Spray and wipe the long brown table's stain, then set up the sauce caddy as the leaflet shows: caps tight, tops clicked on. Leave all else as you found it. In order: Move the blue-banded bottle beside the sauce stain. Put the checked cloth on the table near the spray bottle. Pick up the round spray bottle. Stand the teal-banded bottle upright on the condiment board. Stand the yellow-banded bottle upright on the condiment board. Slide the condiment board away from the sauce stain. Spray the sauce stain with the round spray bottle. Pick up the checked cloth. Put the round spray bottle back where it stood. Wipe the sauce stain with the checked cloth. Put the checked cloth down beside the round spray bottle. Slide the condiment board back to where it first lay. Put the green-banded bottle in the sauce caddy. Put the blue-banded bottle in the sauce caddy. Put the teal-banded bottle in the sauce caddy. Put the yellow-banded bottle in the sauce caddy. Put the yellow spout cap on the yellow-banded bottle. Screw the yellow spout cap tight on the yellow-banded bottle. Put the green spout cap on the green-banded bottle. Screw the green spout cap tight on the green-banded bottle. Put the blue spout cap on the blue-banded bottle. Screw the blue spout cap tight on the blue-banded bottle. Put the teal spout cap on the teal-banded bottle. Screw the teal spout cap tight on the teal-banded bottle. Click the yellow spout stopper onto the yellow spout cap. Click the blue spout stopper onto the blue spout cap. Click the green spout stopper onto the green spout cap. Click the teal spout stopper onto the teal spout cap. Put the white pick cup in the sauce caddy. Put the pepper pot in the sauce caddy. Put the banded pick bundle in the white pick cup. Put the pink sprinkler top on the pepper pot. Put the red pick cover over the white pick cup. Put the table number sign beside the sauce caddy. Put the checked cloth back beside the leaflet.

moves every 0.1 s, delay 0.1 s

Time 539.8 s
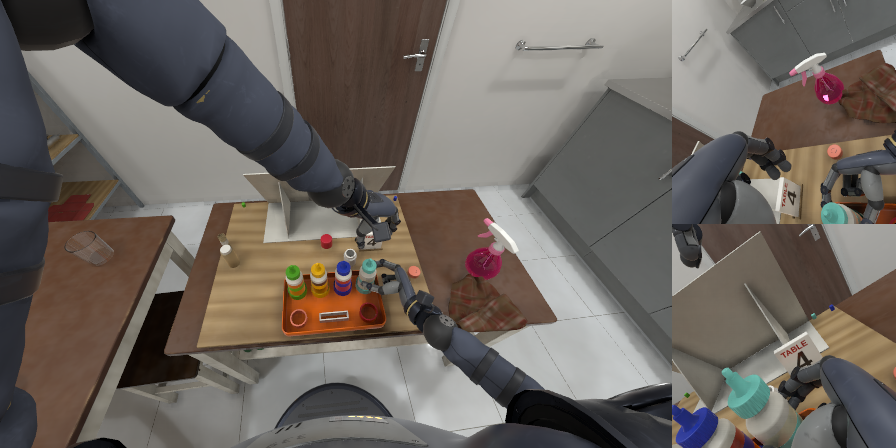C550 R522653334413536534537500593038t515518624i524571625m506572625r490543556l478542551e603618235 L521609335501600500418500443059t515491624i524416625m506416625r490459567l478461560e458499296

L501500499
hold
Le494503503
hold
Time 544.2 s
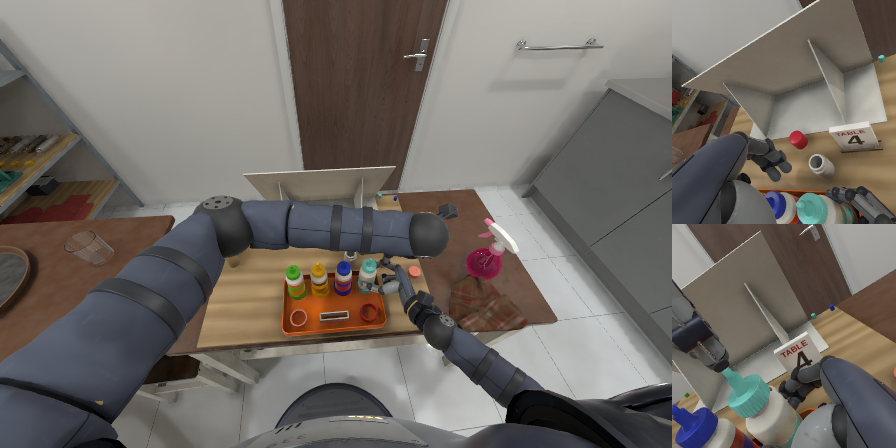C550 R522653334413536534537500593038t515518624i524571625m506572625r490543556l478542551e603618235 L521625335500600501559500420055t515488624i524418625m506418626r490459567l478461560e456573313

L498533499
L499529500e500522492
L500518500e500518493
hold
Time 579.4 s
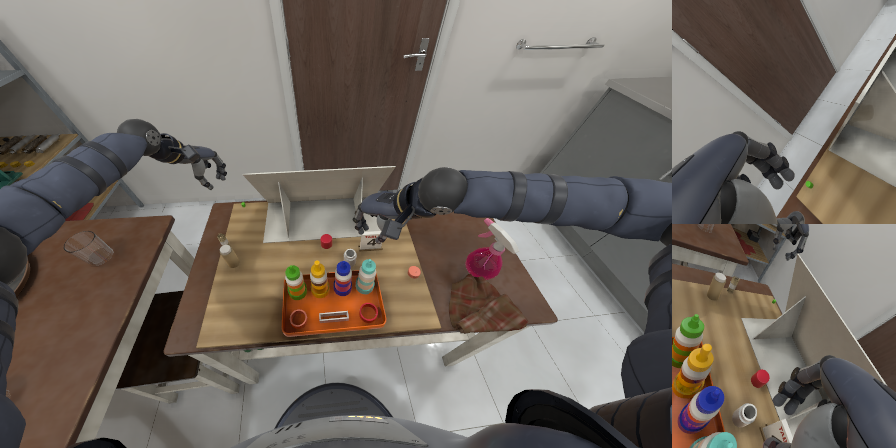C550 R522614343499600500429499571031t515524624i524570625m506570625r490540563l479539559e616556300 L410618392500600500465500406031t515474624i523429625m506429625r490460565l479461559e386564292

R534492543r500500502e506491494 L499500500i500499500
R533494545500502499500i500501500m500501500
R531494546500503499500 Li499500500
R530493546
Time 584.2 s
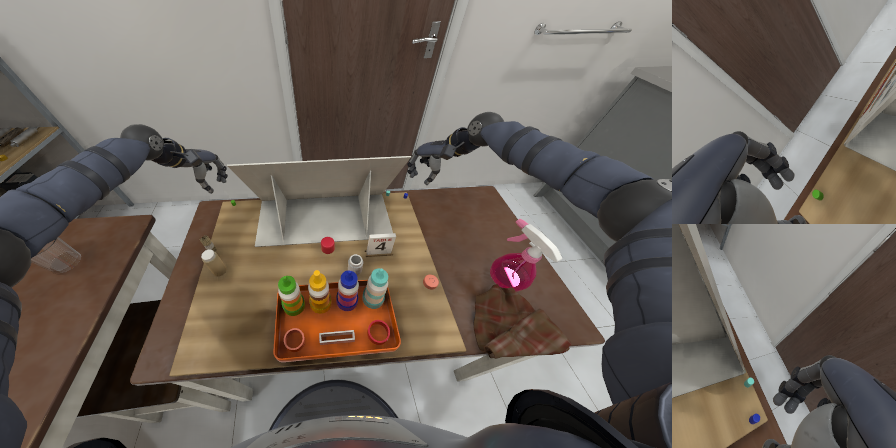C550 R564621400500600500436500577033t515523624i524571625m506571625r490540566l479539560e606562309 L410621392500600500466500406034t515478625i523429625m506429625r490460566l478461560e386566292

R500508500e501512500 L500509500e499512500
L500503500
hold
R500500499
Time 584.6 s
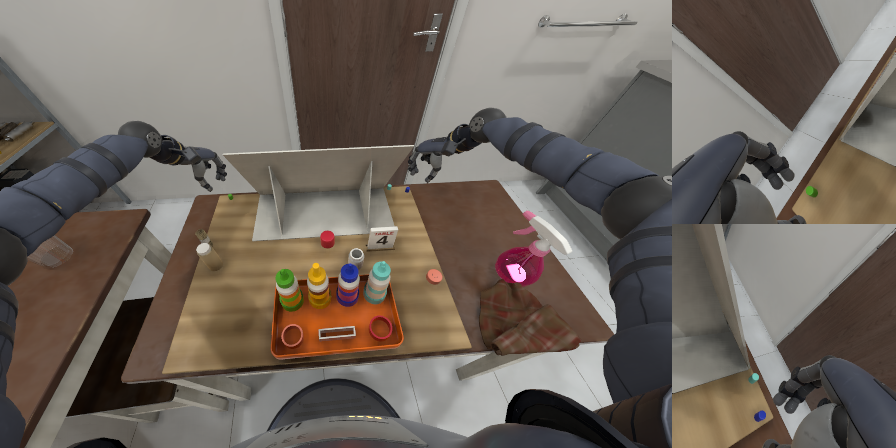C550 R564618400500600500436500577033t515523624i524571625m506571625r490540566l479539560e606560309 L410618392500600500466500406034t515478625i523429625m506429625r490460566l478461560e386564292

hold
hold
R497503506
R494507513
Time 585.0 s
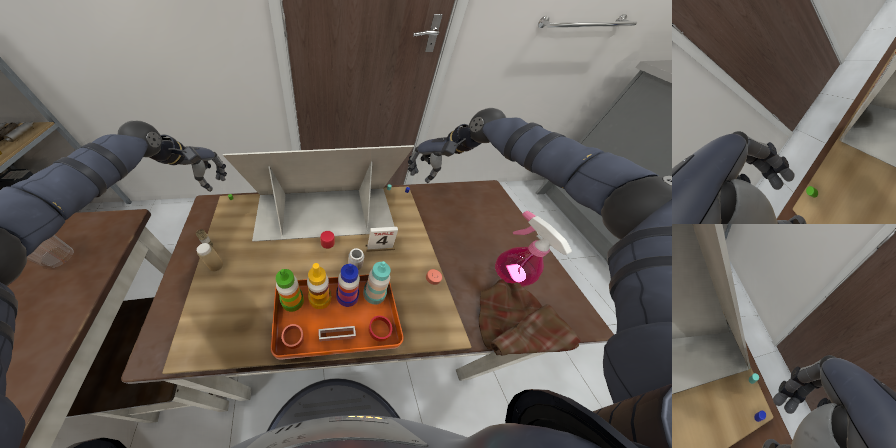C550 R564619400500600500436500577033t515523624i524571625m506571625r490540566l479539560e606560309 L410618392500600500466500406034t515478625i523429625m506429625r490460566l478461560e386565292

R491520518
R491530518500501500500
R494523511
R498508504
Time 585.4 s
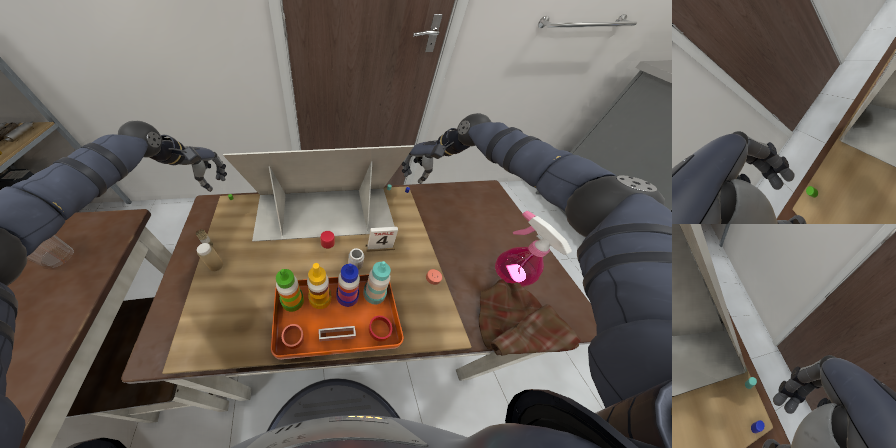C550 R561626407500600499437500577033t515523624i524571625m506571625r490540566l479539560e597565314 L410618392500600500466500406034t515478625i523429625m506429625r490460566l478461560e386565292

hold
hold
R501510501
R501522501
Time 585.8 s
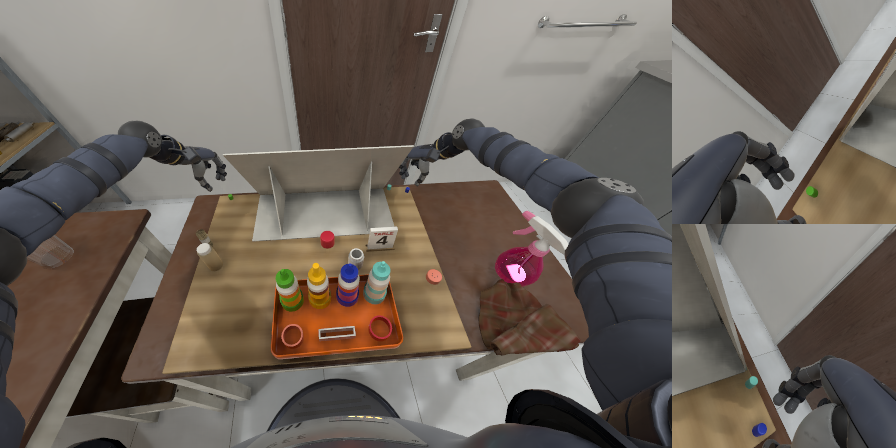C550 R560628408500600500437500578033t515523624i524571625m506571625r490540566l479539560e595566315 L410618392500600501466501406034t515478625i523429625m506429625r490460566l478461560e386565292

R500527500
R500523500
R500514500
hold
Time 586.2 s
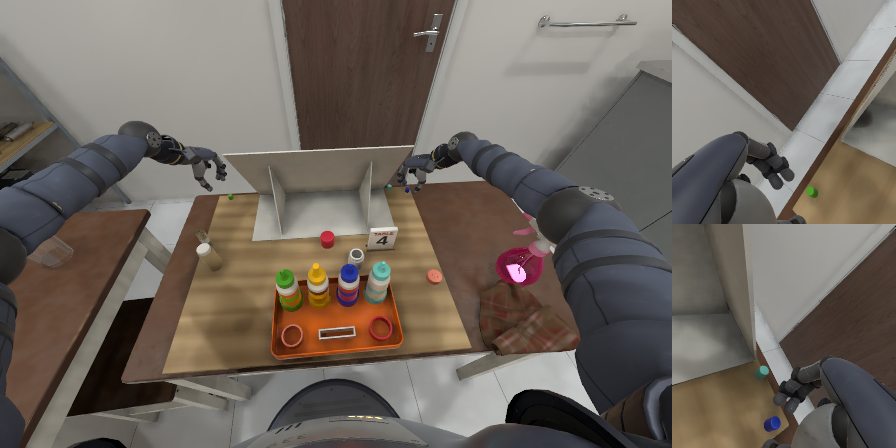C550 R560637408500600500437500578033t515523624i524571625m506571625r490540566l479539560e591572316 L410619392500600500466500406034t515478625i523429625m506429625r490460566l478461560e386565292

hold
Rt500504500i500496500m500496500
Rt500505500i500495500m500495500
Rt500505500i500495500m500495500
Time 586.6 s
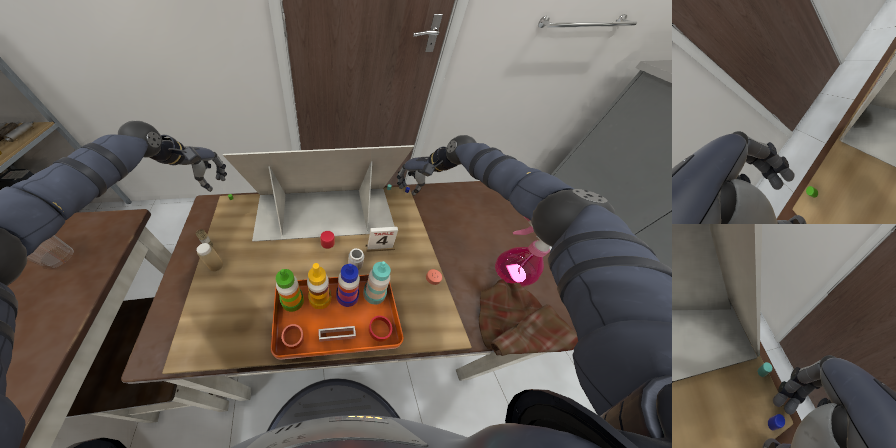C550 R560639408500600500437500578029t515524624i524569625m506569625r490540566l479539560e591572316 L410618392500600500466500406034t515478625i523429625m506429625r490460566l478461560e386565292

Rt500504500i500495500m500495500
Rt500504500i500495500m500495500
Rt500504500i500495500m500495500
Rt500504500i500494500m500495500
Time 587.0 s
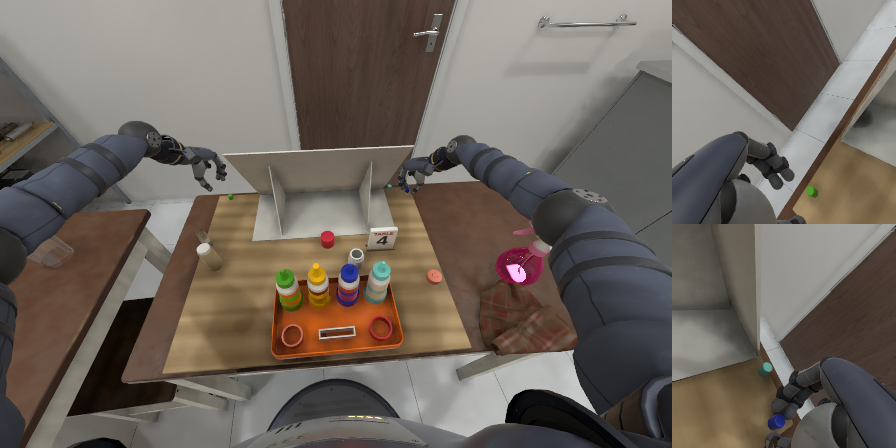C550 R560639408500600500437500578018t515530624i524562626m506563625r490540566l479539560e591572316 L410618392500600500466500406034t515478625i523429625m506429625r490460566l478461560e386565292

Rt500504500i500494500m500495500
Rt500504500i500494500m500495500
Rt500504500i500494500m500494500
Rt500499500i500499500m500494500
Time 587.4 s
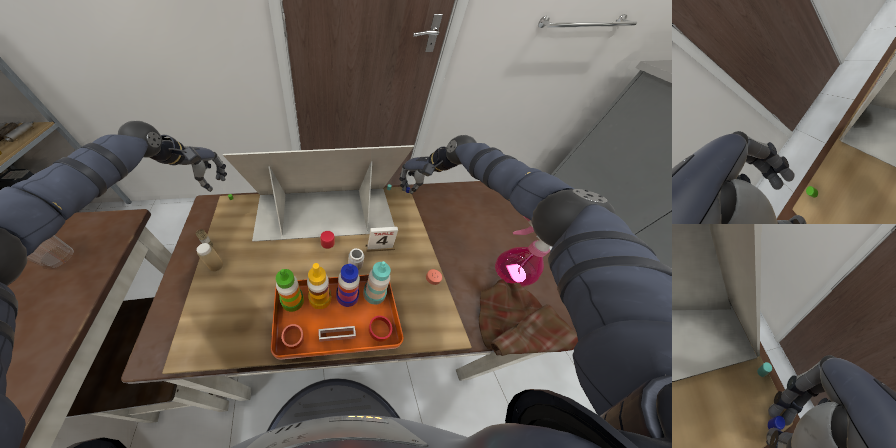C550 R560639408500600500437500578008t515534625i524556626m506557626r490540566l479539560e591572316 L410618392500600500466500406034t515478625i523429625m506429625r490460566l478461560e386565292

Rt500504499i499497499m500499499
Rt501510497i499496498m500498498r500500499l500500498
Rr500500497l501500497
hold
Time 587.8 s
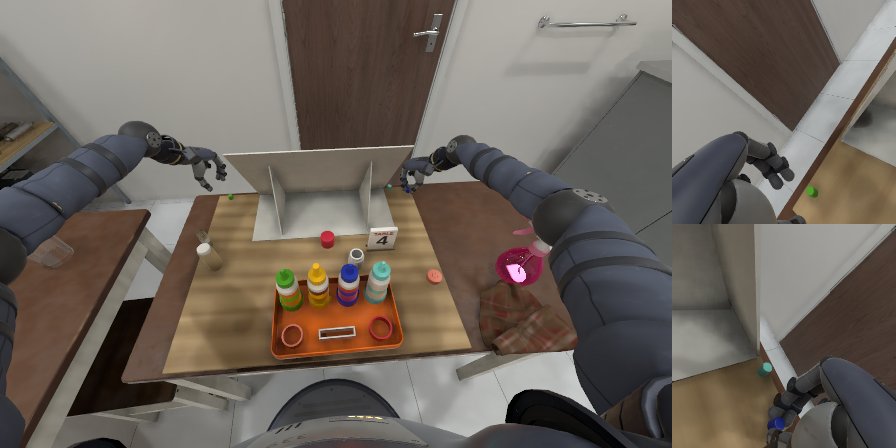C550 R560639408500600500437500578006t515534625i524555626m506555626r490540565l479539559e591572316 L410619392500600500466500406034t515478625i523429625m506429625r490460566l478461560e386565292

Rm499497498r500500497l501501497
Rr500500497
R500497499i499495498l500500498
R500484492500499499500r500500497l500500498
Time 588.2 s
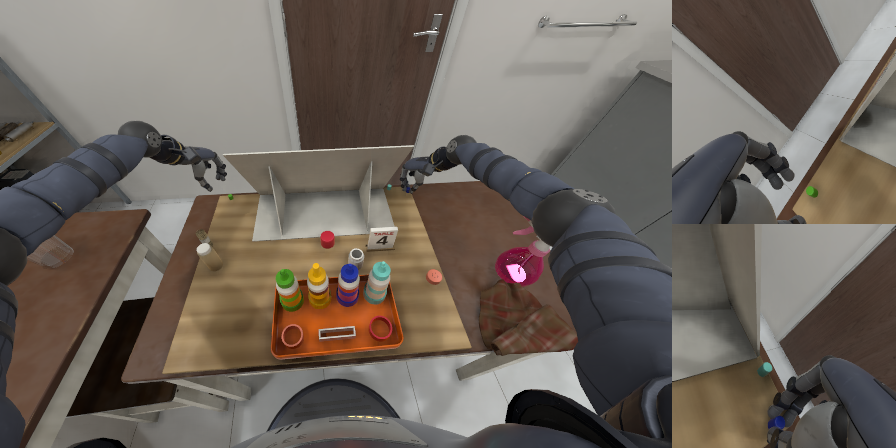C550 R560639408500600500437500578005t515535624i524555626m506555625r490540561l479540555e591572316 L410619392500600500466500406034t515478625i523429625m506429625r490460566l478461560e386565292

R501470482500498499500l500500498e531479487
R503468467500496500500t501509497i498495498m500497499r500501497l500501498e542477478
R504476454500494501500t501510497i498494498l500501498e546482469
R505482448500493501500m500496498e543485467
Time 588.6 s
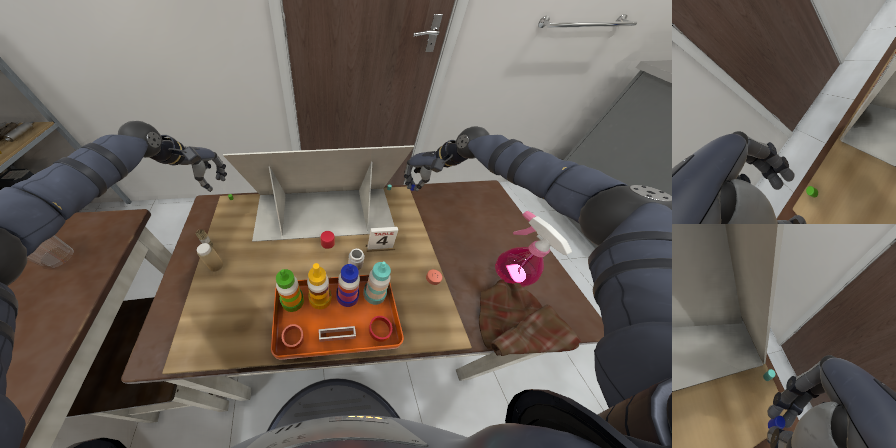C550 R561629398501600500434500575005t515535624i524555626m506555625r491541558l479540553e603566310 L410619392500600500466500406034t515478625i523429625m506429625r490460566l478461560e386565292

R504483447499493500500r499501499l500501499
R504483447499493500500
R503482447499493501500
R503483447499493501500r500501499
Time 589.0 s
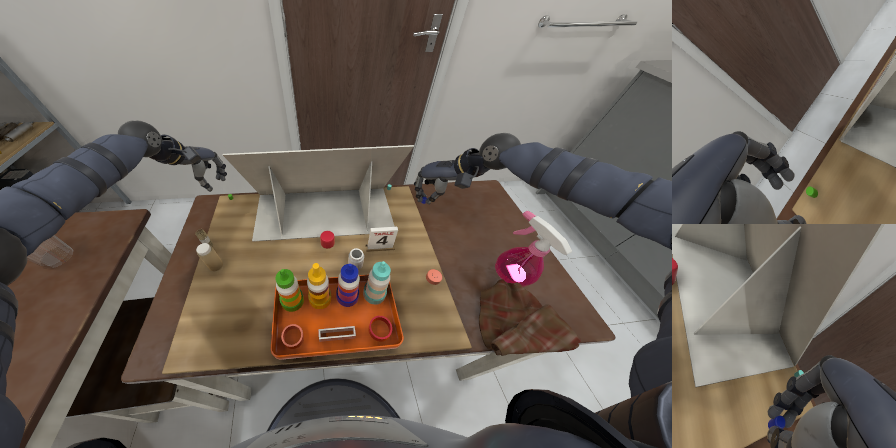C550 R563621376501600501427500568005t515535624i524555626m506555625r490541557l478541551e620560295 L410618392500600500466500406034t515478625i523429625m506429625r490460566l478461560e386565292

R501483447499492500500
R493482449499489500500
R483482452499485500500
R472483458499482500500
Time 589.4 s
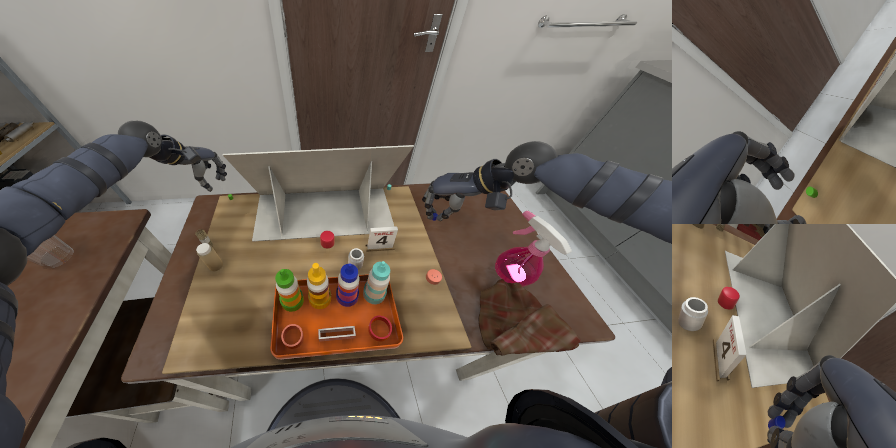C550 R561614354500600501418500557005t515535624i524555626m506555625r490542556l478542551e629556280 L410618392500600500466500406034t515478625i523429625m506429625r490460566l478461560e386565292

R463484464499479500500e498496505
R457485469499477500500e493496516
R455485471499477500500e489496523
R454485472499477500500
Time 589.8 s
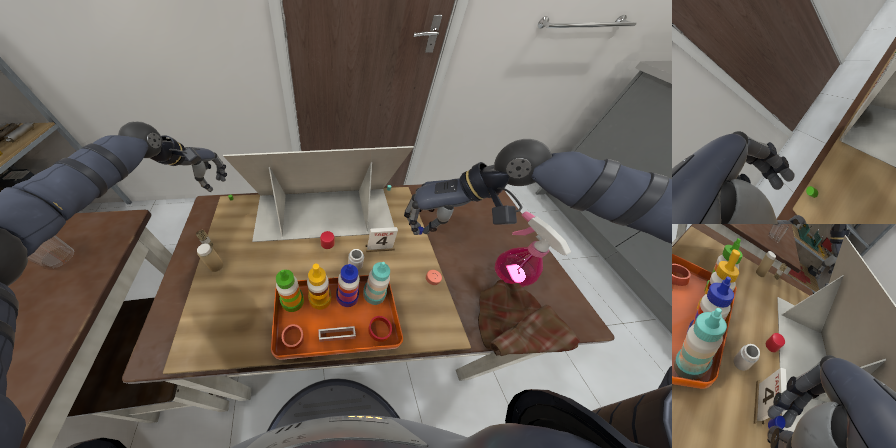C550 R545608339501600501404500530004t515535624i524555626m506555625r490542556l478542551e629555281 L410619392500600500466500406034t515478625i523429625m506429625r490460566l478461560e386565292

R454485472499477500500
R454485472499477500500
R455485472499477501500
R455486473500477501500
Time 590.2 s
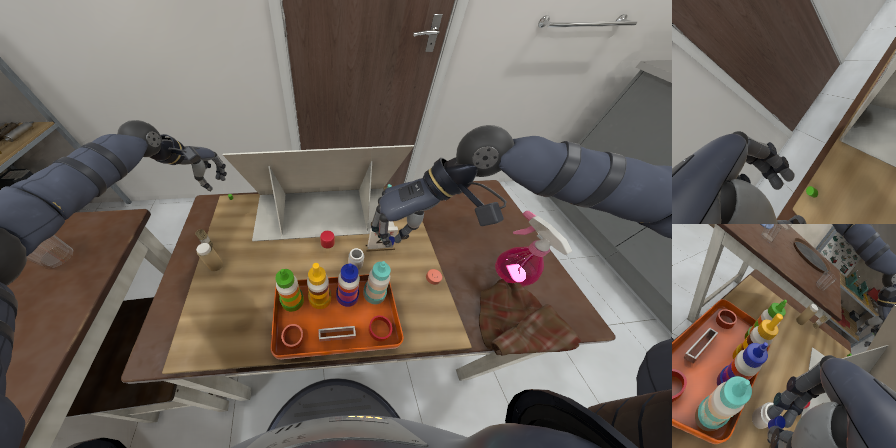C550 R526600326501600500400501496004t515535624i524555626m506555625r490542556l478542551e621554294 L410618392500600500466500406034t515478625i523429625m506429625r490460566l478461560e386564292

R456488474500478500500e468494535
R463496478500482500500
R473503483499487500500t501510497i498493497m500497499r500501500
R486505491499493501500
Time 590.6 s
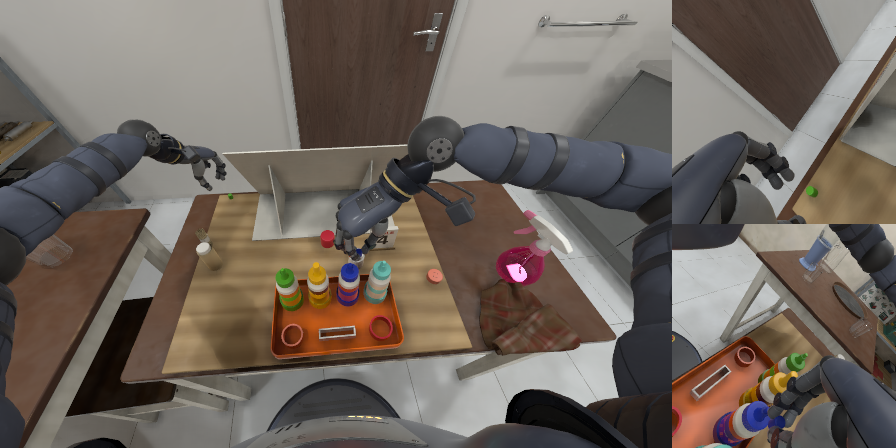C550 R509597316501600500406501467004t515535624i524555626m506555625r490542556l478542551e609552308 L410618392500600500466500406034t515478625i523429625m506429625r490460566l478461560e386564292

R496502497500497501500
hold
hold
hold
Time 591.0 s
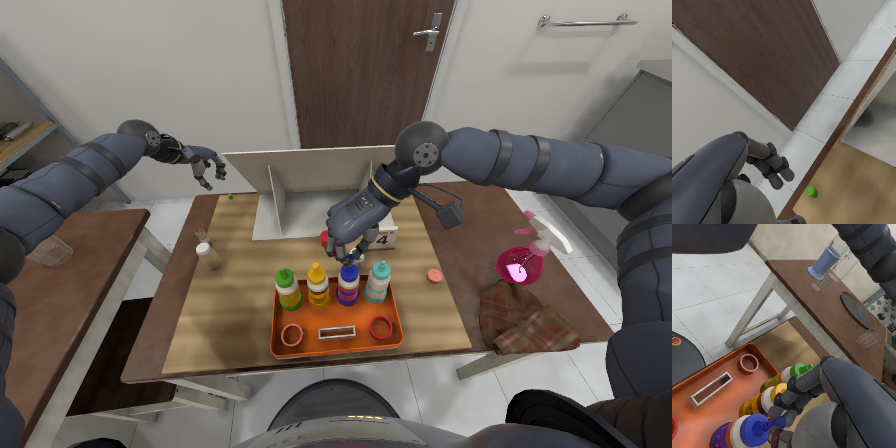C550 R506598315500600500407500462004t515535624i524554625m506555625r490543556l478542551e604553311 L410618392500600500466500406034t515478625i523429625m506429625r490460566l478461560e385564292

R500503500
R500505499
R500506499
R500505500
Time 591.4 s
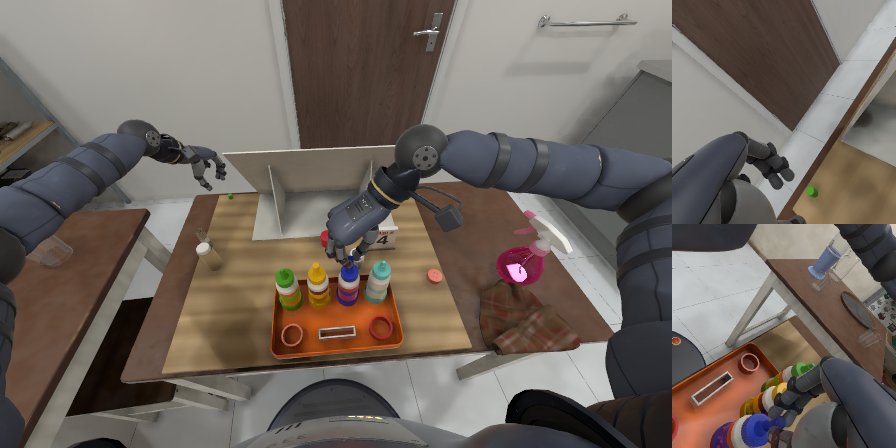C550 R506599314500600500407500462004t515535624i524554625m506555625r490543556l478542551e605554310 L410618392500600500466500406034t515478625i523429625m506429625r490460566l478461560e386564292

R500506500
R500507500
R501507499
R501499500i499496499
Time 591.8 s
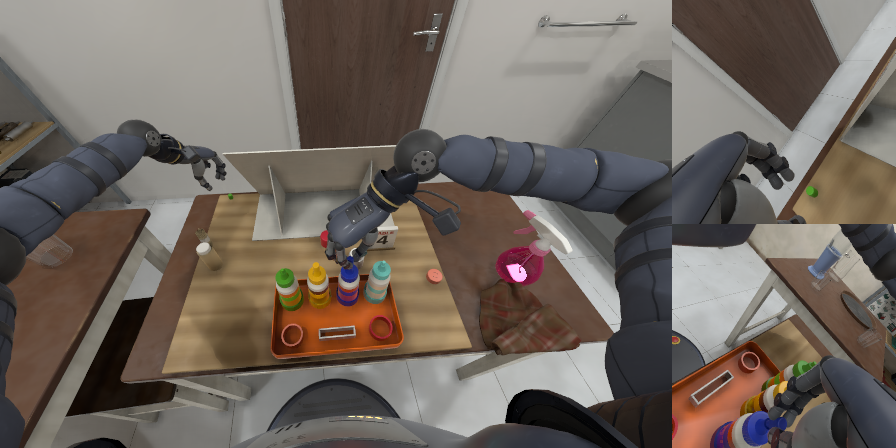C550 R506601315500600500407500462005t514535624i523553625m506555625r490543556l478542551e605555311 L410618392500600501466501406034t515478625i523429625m506429625r490460566l478461560e386564292

hold
hold
hold
hold
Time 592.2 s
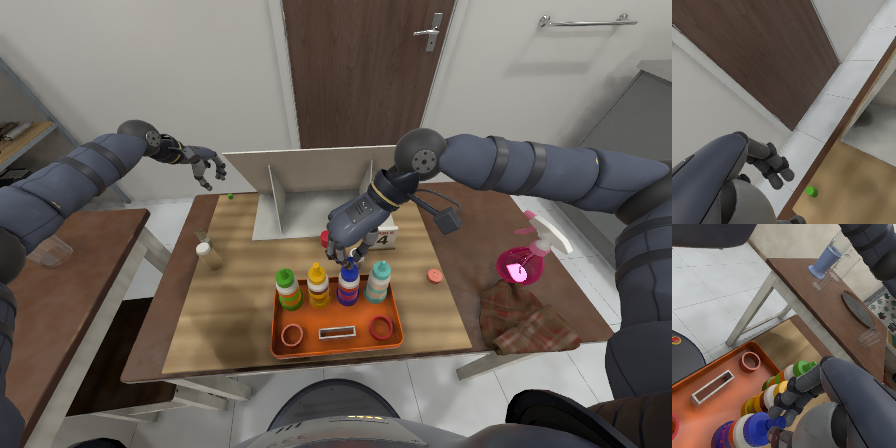C550 R507600315500600500407500462005t514536624i524555626m506556625r490543556l478542551e605555310 L410618392500600500466500406034t515478625i523429625m506429625r490460566l478461560e386564292

Rt502510497i499494498
R500497500
R500493500
R500493500
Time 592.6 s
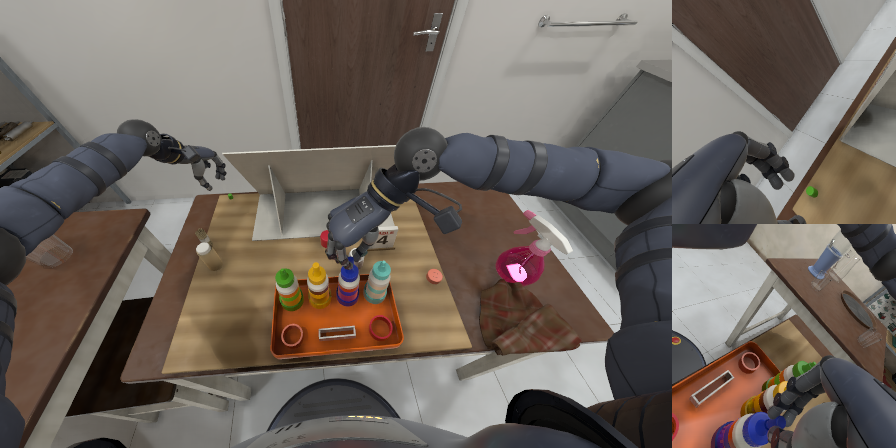C550 R507599315500600500407500462004t515536624i524554626m506556625r490543556l478542551e605555310 L410618392500600500466500406034t515478625i523429625m506429625r490460566l478461560e386564292

R500496499
hold
hold
hold
R500501501
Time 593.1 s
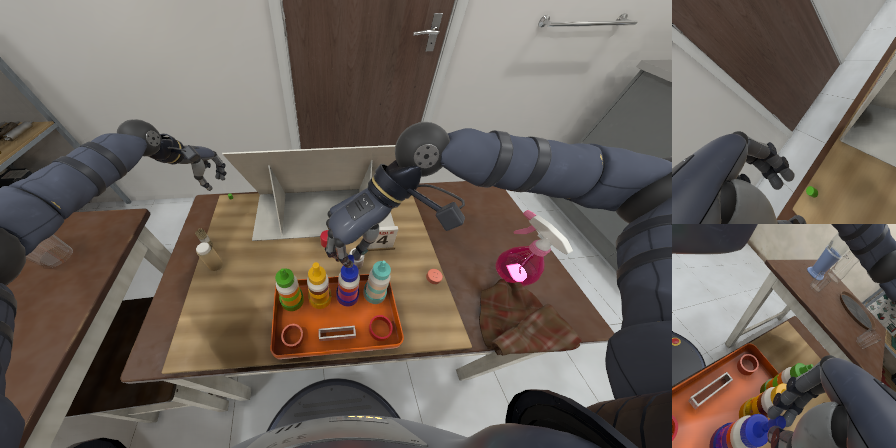C550 R506598314500600500407500462004t515536624i524554626m506556625r490543556l478542551e605554310 L410618392500600500466500406034t515478625i523429625m506429625r490460566l478461560e386564292

R500503501
R500505500
R500506500
R500506500
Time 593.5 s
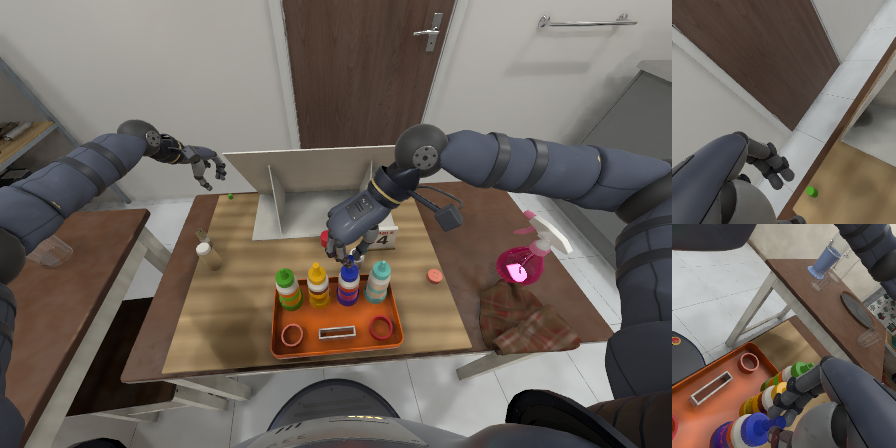C550 R506599315500600500407500462004t515536624i524554626m506556625r490543556l478542551e605554310 L410618392500600500466500406034t515478625i523429625m506429625r490460566l478461560e386564292

R500506500
R500506499
R500500500
hold
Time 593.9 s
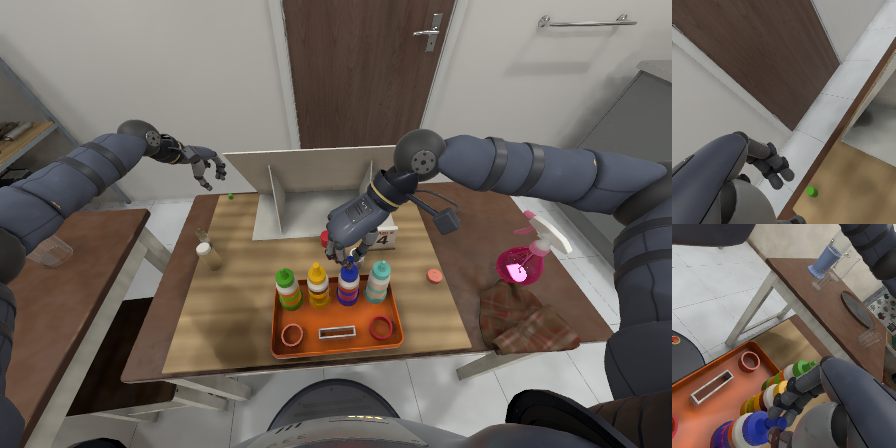C550 R506601315500600500407500462004t514535624i524554625m506556625r490543556l478542551e605555311 L410618392500600501466501406034t515478625i523429625m506429625r490460566l478461560e386564292

hold
hold
hold
hold
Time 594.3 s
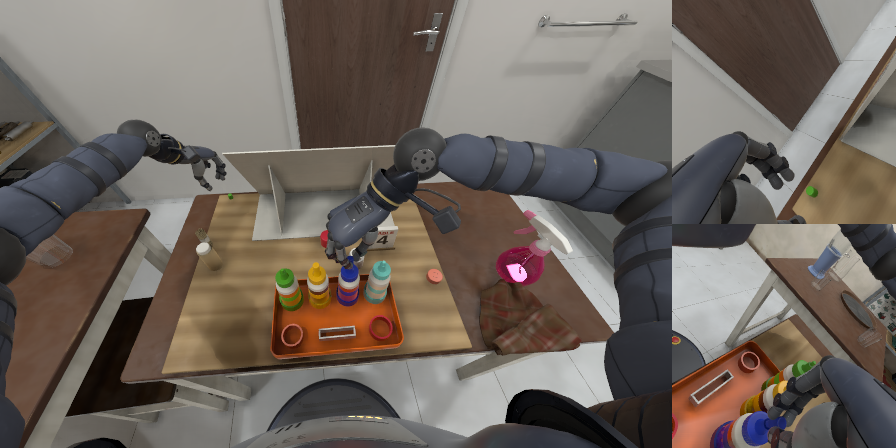C550 R506600315500600500407500462004t514535624i524554625m506556625r490543556l478542551e605555310 L410618392500600500466500406034t515478625i523429625m506429625r490460566l478461560e386564292

R501496500
R501493499
R500494499
hold
